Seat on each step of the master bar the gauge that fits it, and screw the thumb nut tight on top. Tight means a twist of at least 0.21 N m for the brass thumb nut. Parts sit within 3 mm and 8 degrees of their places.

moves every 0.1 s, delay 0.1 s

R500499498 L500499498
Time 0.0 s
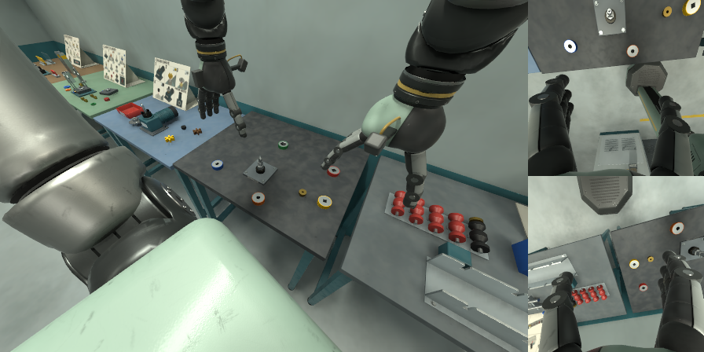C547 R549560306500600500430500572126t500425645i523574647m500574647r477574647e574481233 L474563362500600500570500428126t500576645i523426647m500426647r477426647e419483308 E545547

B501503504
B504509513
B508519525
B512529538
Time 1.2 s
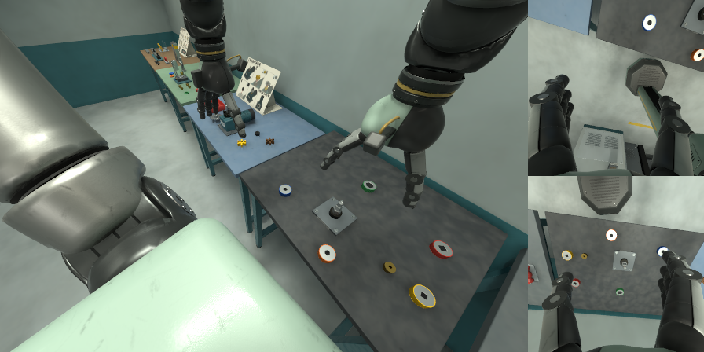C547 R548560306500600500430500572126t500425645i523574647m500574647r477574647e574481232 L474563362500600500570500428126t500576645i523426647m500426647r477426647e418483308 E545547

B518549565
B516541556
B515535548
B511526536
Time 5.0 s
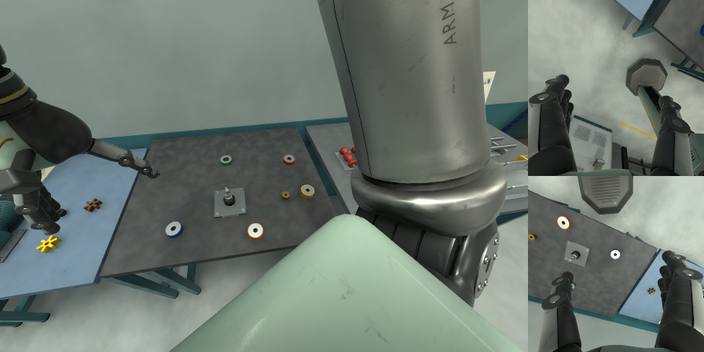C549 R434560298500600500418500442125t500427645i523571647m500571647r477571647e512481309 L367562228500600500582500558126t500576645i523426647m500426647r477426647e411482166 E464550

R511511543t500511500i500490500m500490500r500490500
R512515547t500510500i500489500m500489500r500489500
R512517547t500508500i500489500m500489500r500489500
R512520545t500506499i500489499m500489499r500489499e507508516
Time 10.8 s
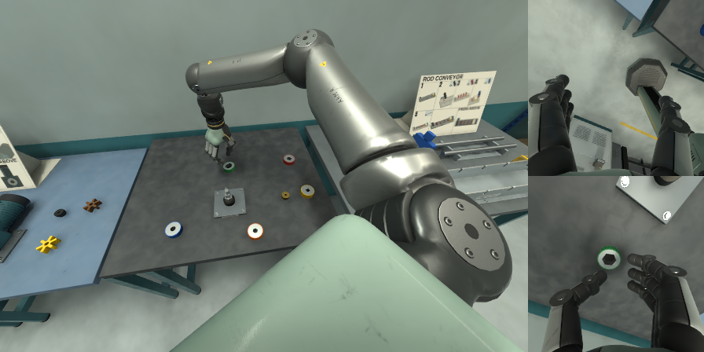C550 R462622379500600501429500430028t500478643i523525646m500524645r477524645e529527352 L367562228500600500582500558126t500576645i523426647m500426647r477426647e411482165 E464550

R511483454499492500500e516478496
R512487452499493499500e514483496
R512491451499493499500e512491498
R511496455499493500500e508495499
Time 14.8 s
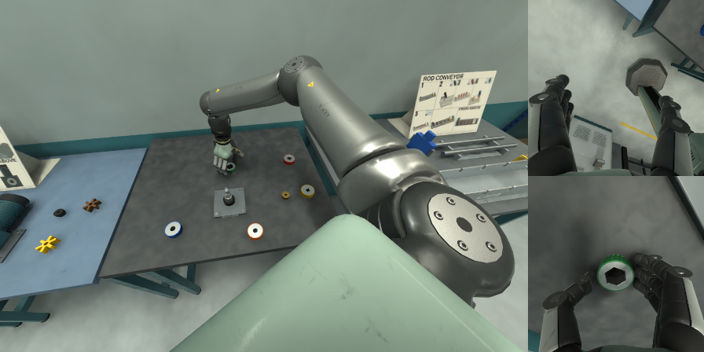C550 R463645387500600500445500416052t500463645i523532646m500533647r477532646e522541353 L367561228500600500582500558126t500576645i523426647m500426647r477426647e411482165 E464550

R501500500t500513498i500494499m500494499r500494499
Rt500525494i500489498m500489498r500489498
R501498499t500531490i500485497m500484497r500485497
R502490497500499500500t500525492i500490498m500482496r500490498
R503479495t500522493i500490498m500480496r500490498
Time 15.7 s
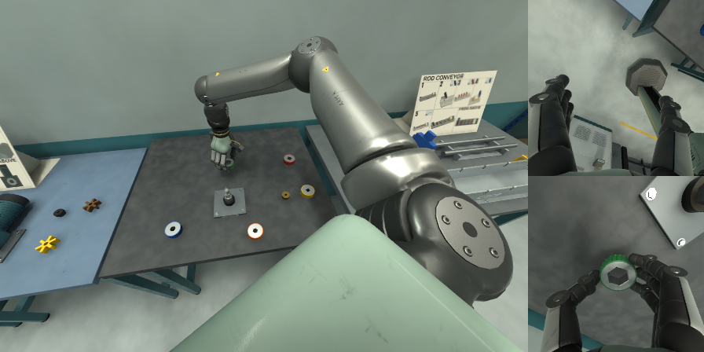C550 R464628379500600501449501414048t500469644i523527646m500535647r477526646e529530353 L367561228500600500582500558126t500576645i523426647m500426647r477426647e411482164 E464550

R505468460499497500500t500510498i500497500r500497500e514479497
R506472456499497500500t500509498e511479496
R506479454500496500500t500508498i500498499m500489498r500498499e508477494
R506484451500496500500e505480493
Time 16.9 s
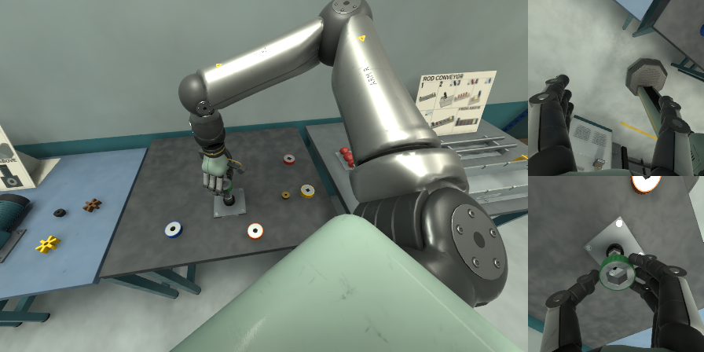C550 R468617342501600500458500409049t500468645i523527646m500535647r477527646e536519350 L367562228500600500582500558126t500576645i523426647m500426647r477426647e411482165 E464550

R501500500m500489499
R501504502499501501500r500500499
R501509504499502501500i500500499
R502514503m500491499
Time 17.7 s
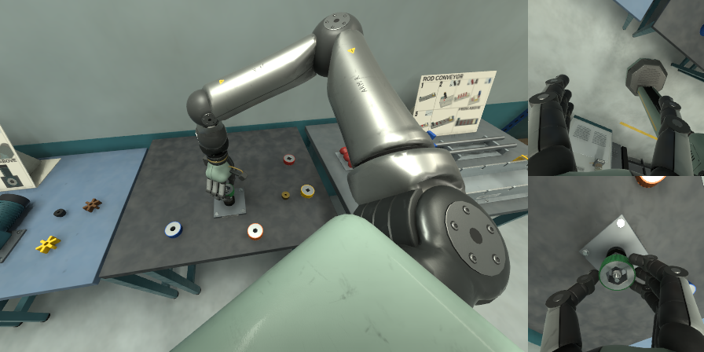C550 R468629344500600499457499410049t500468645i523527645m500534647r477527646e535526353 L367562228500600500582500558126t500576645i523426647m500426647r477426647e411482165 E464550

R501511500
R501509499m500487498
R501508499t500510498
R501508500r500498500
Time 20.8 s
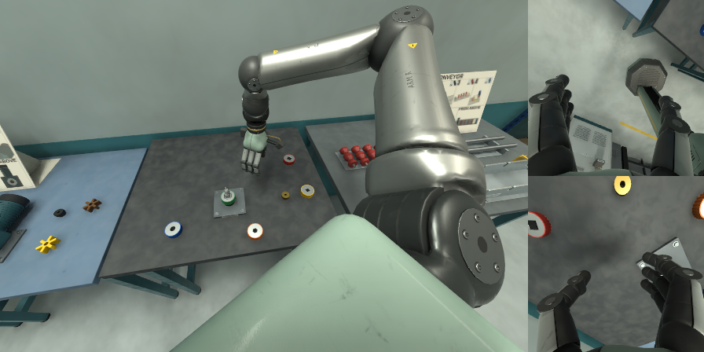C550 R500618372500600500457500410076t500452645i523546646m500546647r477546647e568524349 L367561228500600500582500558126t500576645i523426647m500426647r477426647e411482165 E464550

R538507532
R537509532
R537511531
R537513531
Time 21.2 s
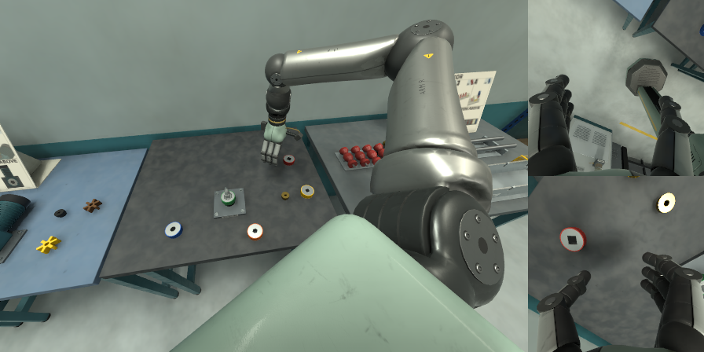C550 R517622386500600500457500410076t500452645i523546646m500546647r477546647e577529348 L367562228500600500582500558126t500576645i523426647m500426647r477426647e410482165 E464550

R533517528
R528520524
R519520516e501514503
R511516509e500514503
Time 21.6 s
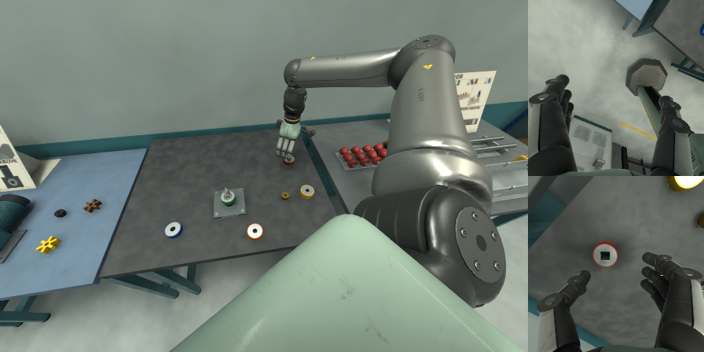C550 R530630398500600500457500410076t500452645i523546646m500546647r477546647e579534348 L367562228500600500582500558126t500576645i523426647m500426647r477426647e410482164 E464550

R504508503e499509502
R501501500
hold
hold
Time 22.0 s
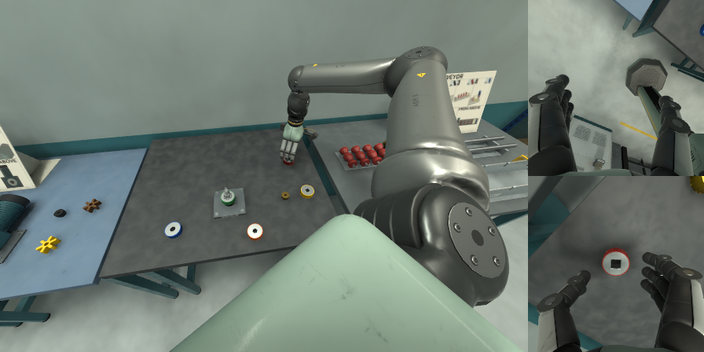C550 R532634399500600500457500410076t500452645i523546646m500546647r477546647e579536348 L367562228500600500582500558126t500576645i523426647m500426647r477426647e410482164 E464550

hold
hold
R499499499
hold
R499499499
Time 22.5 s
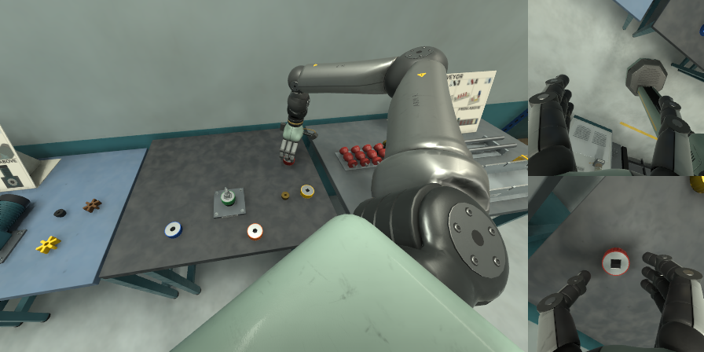C550 R532634399500600500457500410076t500452645i523546646m500546647r477546647e579536348 L367562228500600500582500558126t500576645i523426647m500426647r477426647e410482165 E464550

hold
hold
hold
R500506498t500503500i500496501m500497500r500496500
R499514498t500502500i500498501m500499500r500498500
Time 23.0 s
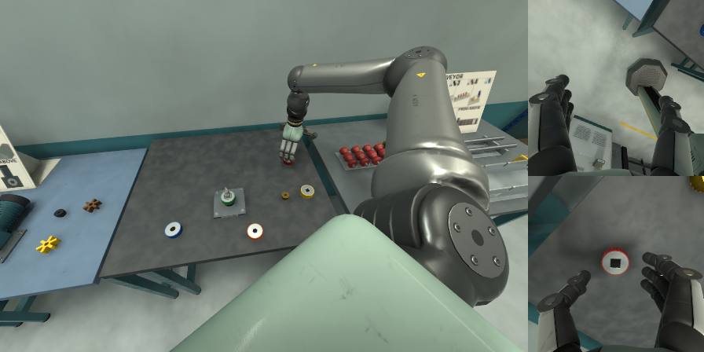C550 R532634399500600500457500410076t500452645i523546646m500546647r477546647e579536349 L367562228500600500582500558126t500576645i523426647m500426647r477426647e410482165 E464550

R499518498t500512499i500493500m500494500r500494500
R499517499t500501500i500498500m500498500r500498500e497513503
R500516499t500504500i500498500m500498500r500497500
R501513499t500512498i500492499m500492499r500492499
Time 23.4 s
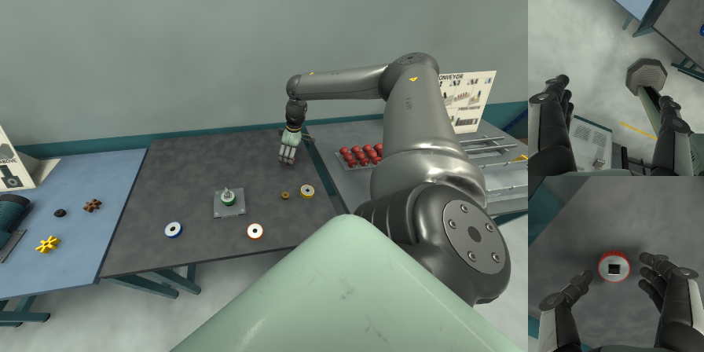C550 R531641399500600500457500410066t500459645i523541647m500542647r477542647e578540350 L367562228500600500582500558126t500576645i523426647m500426647r477426647e411482165 E464550

R500507499t500504500i500497500m500497500r500497500
Rt500505500i500494500m500495500r500495500
R500500499t500498500i500495500m500495500r500495500
R500500499t500498500i500495500r500495500
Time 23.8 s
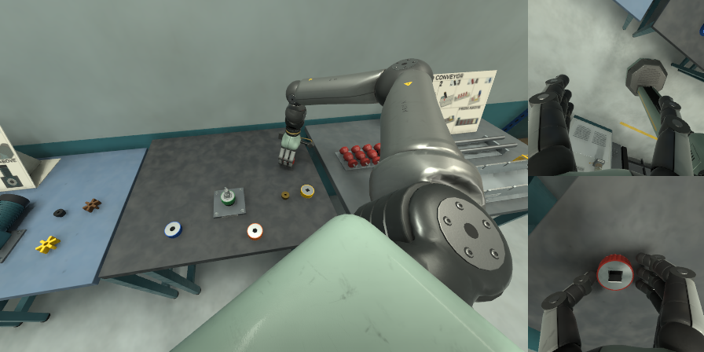C550 R531645399500600500457500410057t500463645i523536646m500538647r477537646e577542350 L367561228500600500582500558126t500576645i523426647m500426647r477426647e411482165 E464550

Ri500495500m500495500r500495500
Ri500495500m500495500r500495500
Rm500495500
Rt500510499i500496499m500496499r500496499
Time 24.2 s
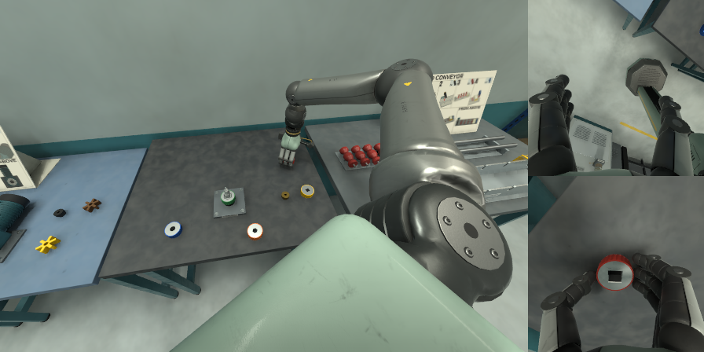C550 R531645399500600500457500410053t500461644i523530646m500532647r477530646e577542350 L367561228500600500582500558126t500576645i523426647m500426647r477426647e411482165 E464550

Rt500522496i500492498m500491498r500492498
R500498499t500532491i500487497m500485497r500487497
R498490497500498500500t500527491m500484496
R495481494500496500500t500524493i500487497m500477495r500490498
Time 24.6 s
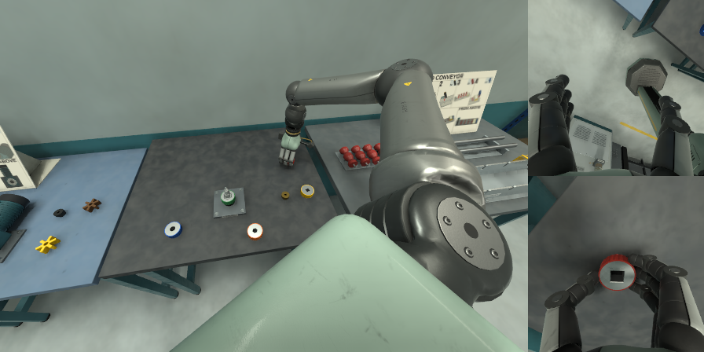C550 R531644399500600500458500409047t500469644i523526646m500534647r477525645e577541350 L367561228500600500582500558126t500576645i523426647m500426647r477426647e411482164 E464550

R488472488500493500500t500518495i500489498m500483497r500492499
R482466481500491500500t500515496i500491498m500485497r500494499
R474464475500490500500t500513497i500493499m500487498r500496499
R470469471500490500500t500510498i500495499m500488498r500497499
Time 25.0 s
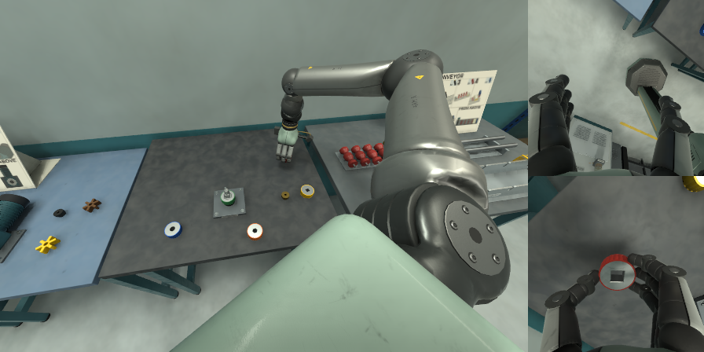C550 R525632393500600500468500405048t500468644i523525646m500534647r477524646e579538349 L367561228500600500582500558126t500576645i523426647m500426647r477426647e411482164 E464550

R466473469500489500500t500509498m500489498r500498499e487485502
R466477468499489500500t500508499i500496499m500488498r500498500e482484503
R464480467499490500500m500487498r500499500e479484504
R464483467500490500500m500486497e476480502
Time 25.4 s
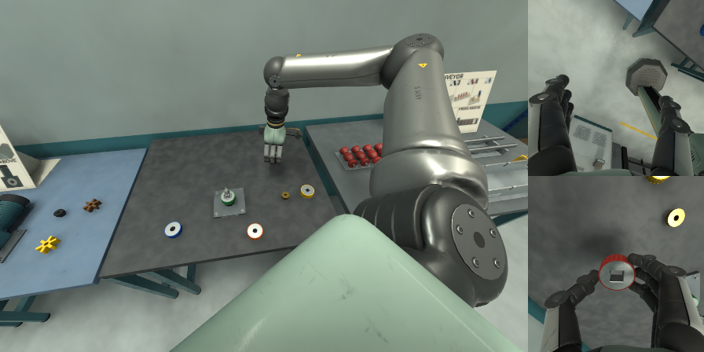C550 R508621379500600500486500401049t500467645i523525646m500533647r477525646e572530350 L367562228500600500582500558126t500576645i523426647m500426647r477426647e410482165 E464550

R464485466500489500500i500497500m500487498e473480502
R465486467500490500500t500508498i500498500m500489498e472485502
R463487467499490500500m500490498e469488502
R462490466499489500500m500491498e466490502
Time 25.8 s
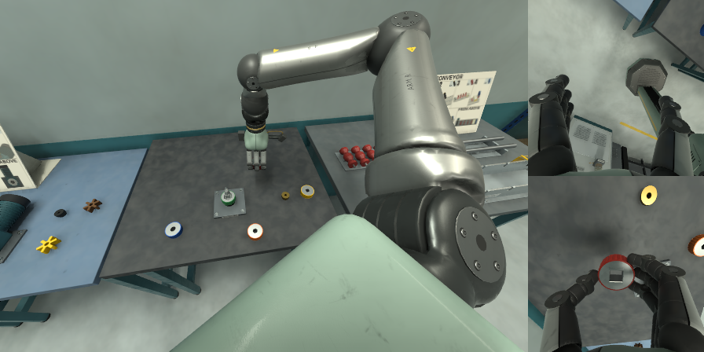C550 R491615365501600500501500400049t500466645i523525646m500533647r477525646e560523351 L367562228500600500582500558126t500576645i523426647m500426647r477426647e411482165 E464550

R461492466500489501500m500490498r500500501e464489500
R463495467500490501500m500488498r500499500e462483496
R465499467500490500500e461486495
R469503470500491500500m500489498e464494496
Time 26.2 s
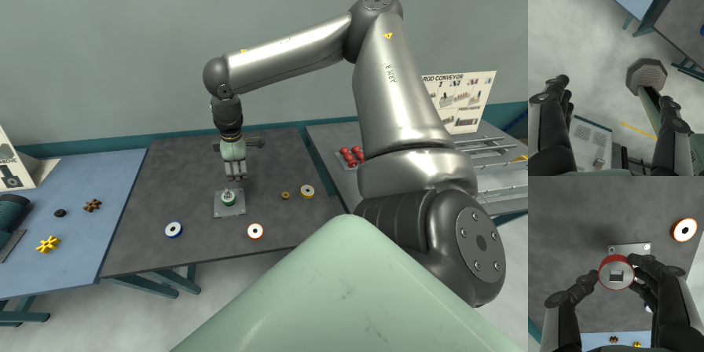C550 R476614352500600501515501401049t500466645i523525646m500533647r477525646e548518350 L367562228500600500582500558126t500576645i523426647m500426647r477426647e411482165 E464550

R478508478499493500500e473502498
R487509487499495501500e483504500
R496506494
hold
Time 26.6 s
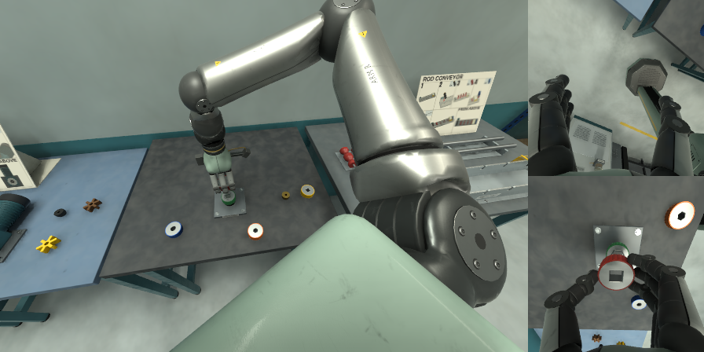C550 R467618344500600500525500403049t500466645i523525646m500533647r477525646e536518350 L367562228500600500582500558126t500576645i523426647m500426647r477426647e411482165 E464550

hold
hold
hold
hold
hold
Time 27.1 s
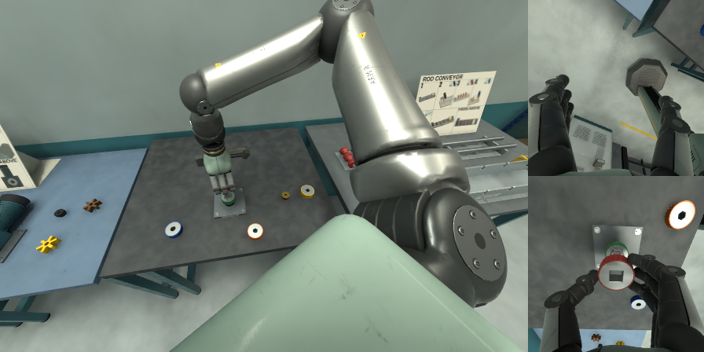C550 R467618344500600500525500403049t500466645i523525646m500533647r477525646e536518350 L367562228500600500582500558126t500576645i523426647m500426647r477426647e411482165 E464550

R502499500
hold
hold
hold
R502504498
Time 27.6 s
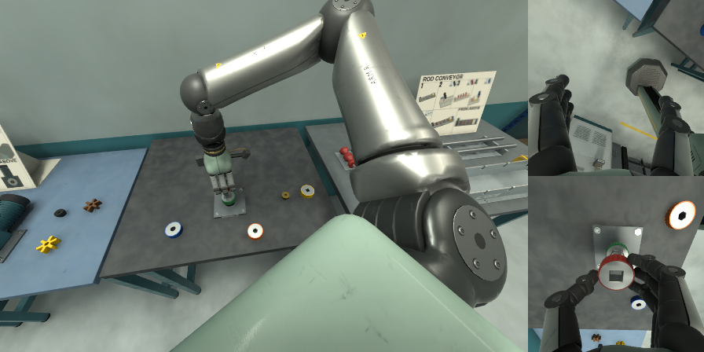C550 R467618344500600500525500403049t500466645i523525646m500533647r477525646e536518350 L367562228500600500582500558126t500576645i523426647m500426647r477426647e411482165 E464550

R502510497499499500500
R502514498
R501515499
R501513499
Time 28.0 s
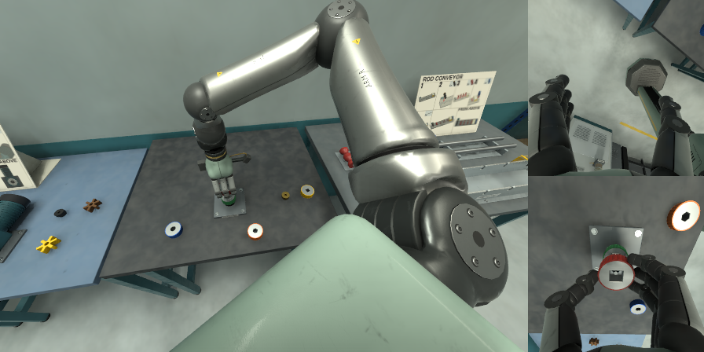C550 R468624343500600499526499403049t500466645i523525646m500533647r477525646e535521351 L367562228500600500582500558126t500576645i523426647m500426647r477426647e411482165 E464550

R501512499
R501509499
R501508499
R501508499
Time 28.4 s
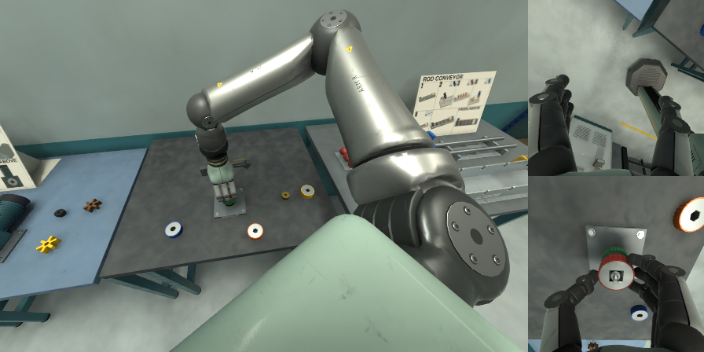C550 R468629343500600499526499403049t500466645i523525646m500533647r477525646e534524352 L367562228500600500582500558126t500576645i523426647m500426647r477426647e411482165 E464550

R502508499
R501508499
R501507499
R501503499
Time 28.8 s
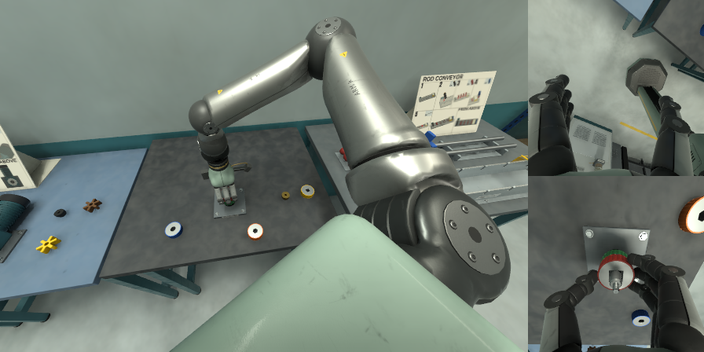C550 R468633343500600499526499403049t500466645i523525646m500532647r477525646e533527353 L367562228500600500582500558126t500576645i523426647m500426647r477426647e411482164 E464550

hold
hold
hold
R502501499500499500500t500505500i500499500m500495500
Rt500499500i500500501m500499500r500500501
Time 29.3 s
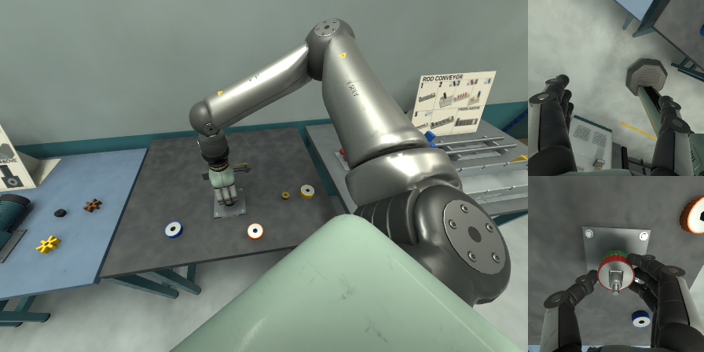C550 R468633343500600499526499404049t500466645i523525646m500532647r477524646e533527353 L367562228500600500582500558126t500576645i523426647m500426647r477426647e411482165 E464550

R502500499500498500500i500501500m500501500r500501500
Rt500499500i500501500
Ri500502500m500501500r500502500
R501498500500501500500t500499500i500502500m500502500r500502500
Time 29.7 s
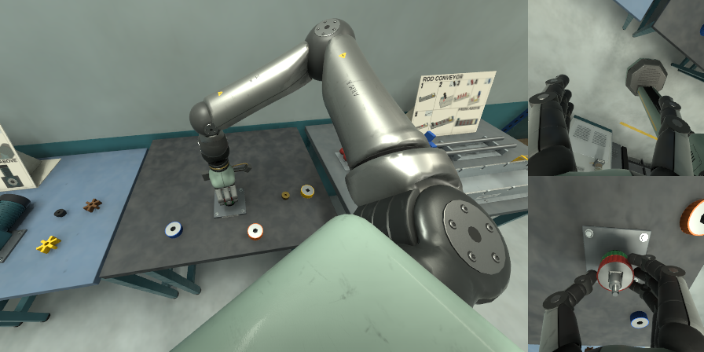C550 R468633343500600499528499404052t500464645i523526646m500534647r477525646e533527353 L367562228500600500582500558126t500576645i523426647m500426647r477426647e411482165 E464550

R501490499t500495500i500506500m500505500r500506500
R500482499501500500500t500491500i500512500m500508500r500513500
R497477497t500488500i500516500m500510500r500516500e499485495
R493476494t500489500i500515500m500510499r500515500e494484493
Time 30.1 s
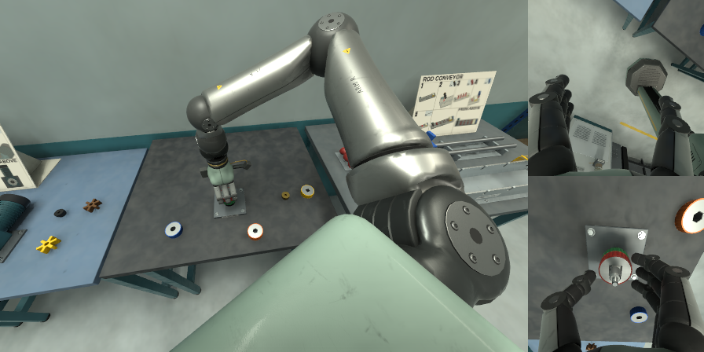C550 R467626343500600500527500404065t500457645i523536647m500540647r477536646e533523351 L367562228500600500582500558126t500576645i523426647m500426647r477426647e411482165 E464550

R481480487t500494500m500506499r500510500
R469487479t500498500
R463495475
R461500475
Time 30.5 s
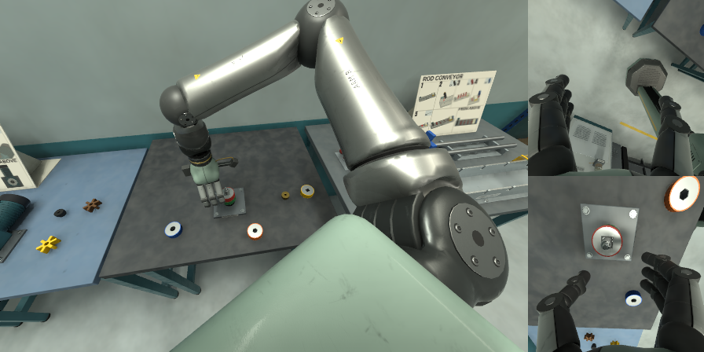C550 R455621335501600500527500404077t500452645i523545647m500546646r477545646e521520348 L367562228500600500582500558126t500576645i523426647m500426647r477426647e411482165 E464550

R461503475i500501500e457503484
R461506474
R462509475
R462512475
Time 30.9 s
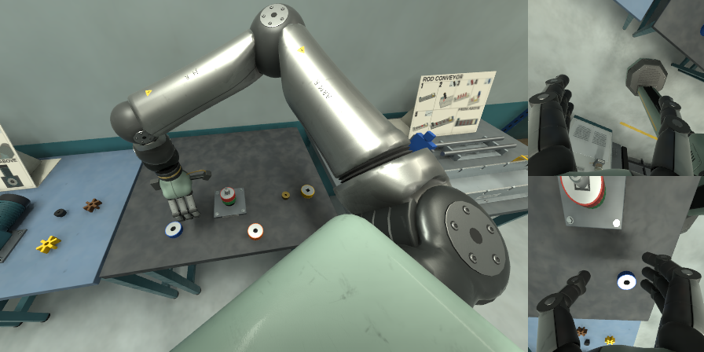C550 R436623324501600500527500404077t500452645i523546647m500546646r477545646e503522340 L367562228500600500582500558126t500576645i523426647m500426647r477426647e411482165 E464550

R467516478
R472519480
R481519486
R490516493
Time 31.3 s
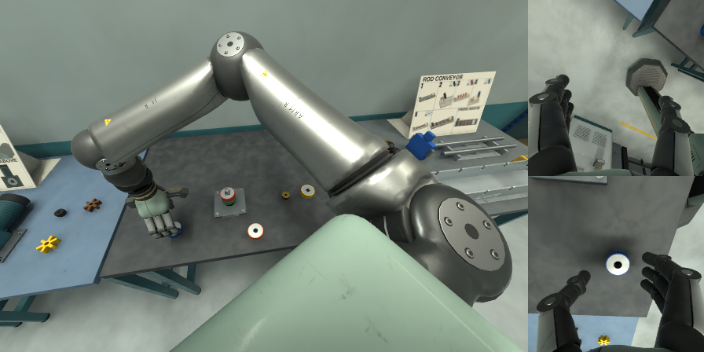C550 R425630317501600500527499404077t500452645i523546647m500546646r477545646e492528334 L367562228500600500582500558126t500576645i523426647m500426647r477426647e411482165 E464550

R497508498
hold
R502499500
hold
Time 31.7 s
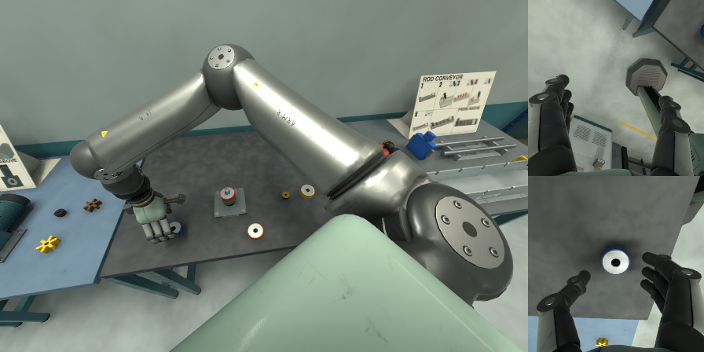C550 R423634316501600500527500404077t500452645i523546647m500546646r477545646e488531333 L367562228500600500582500558126t500576645i523426647m500426647r477426647e411482165 E464550

R501500499t500502500i500498500m500498500r500498500
R502506499t500505500i500496500m500495500r500496500
R502513499t500508500
R502516499t500501500i500499500m500499500r500499500
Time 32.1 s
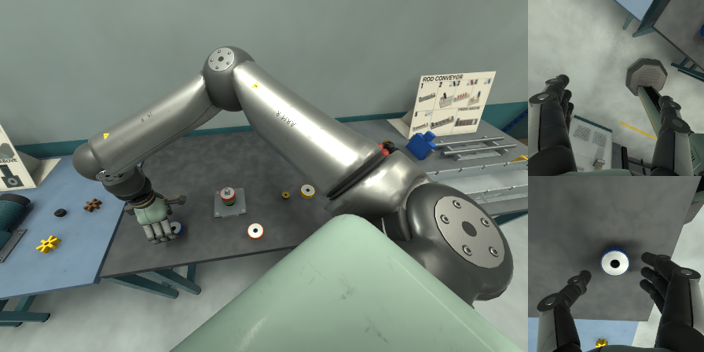C550 R423637315501600500527500404070t500455645i523543647m500543646r477543646e488533333 L367562228500600500582500558126t500576645i523426647m500426647r477426647e411482165 E464550

R502517499t500502500i500499500m500499500r500499500e495509498
R501516499i500499500
R501513499i500498500m500498500r500498500
R502508500t500505500i500495500m500494500r500495500
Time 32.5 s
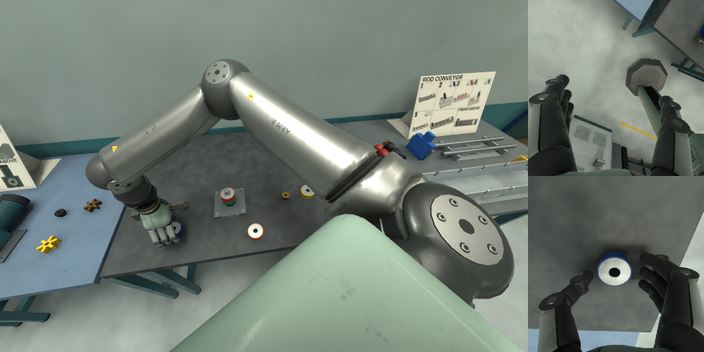C550 R423644315501600500527500404068t500457645i523542647m500542646r477542646e486537332 L367562228500600500582500558126t500576645i523426647m500426647r477426647e411482165 E464550

R501502500t500508500i500492500m500491500r500491500
R501500500t500511500i500489500m500489500r500489500
R502500500t500503500i500498500m500499500r500499500
R502500500t500512497i500494499m500495499r500495499
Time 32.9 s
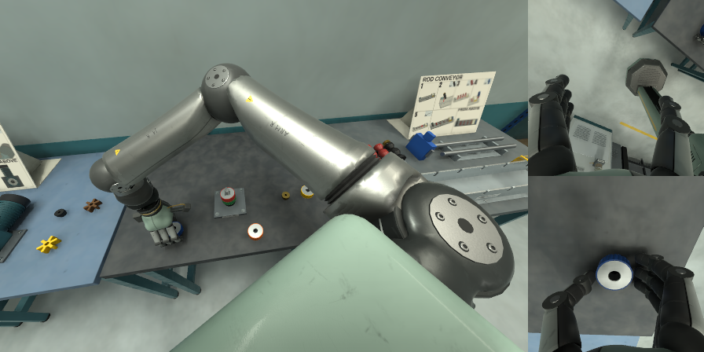C550 R423645315500600500527500404052t500463645i523534647m500534646r477533646e486538332 L367562228500600500582500558126t500576645i523426647m500426647r477426647e411482165 E464550

Rt500521494i500491498m500491498r500491498
Rt500529490i500486497m500485497r500485497
R501499499t500525492m500484497
Rt500524492i500487497m500476495r500489498
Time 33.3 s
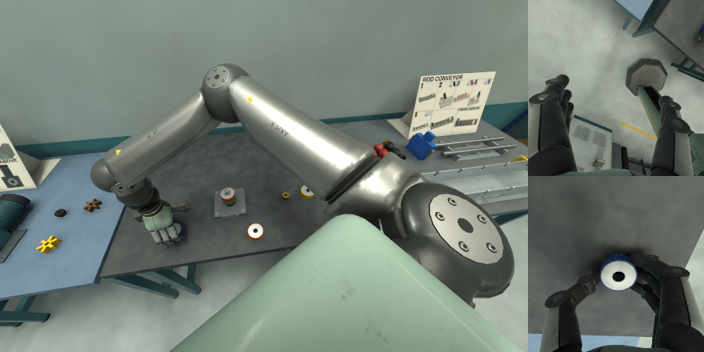C550 R423646315501600500527500404048t500470643i523528645m500536646r477527645e486538332 L367562228500600500582500558126t500576645i523426647m500426647r477426647e411482165 E464550

Rt500521494i500489498m500477496r500491499
R502494500t500518496i500491499m500479497r500494500
R504486501t500516497i500493499m500483498r500495500
R508475504t500515497i500494499m500486498r500497499
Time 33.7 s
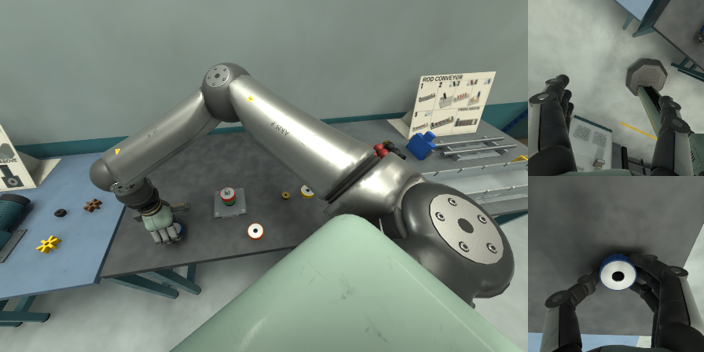C550 R423643315501600500527500404048t500469644i523527646m500535647r477526646e487536333 L367562228500600500582500558126t500576645i523426647m500426647r477426647e411482165 E464550

R513465508t500513497i500496499m500487498r500498499
R520462513t500511497i500497499m500489498r500499499
R528463517t500509498i500498499r500500499
R533468520e533476515
